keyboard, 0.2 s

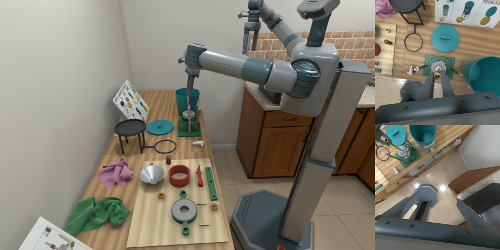R 392 257 1366, 0 100 0, 63 0 78, 128. L 3 495 1252, -16 99 -6, -30 0 95, 20. Base. Camera 771, -1 51 86, 100 1 0

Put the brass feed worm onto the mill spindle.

L> d1 f4 x20
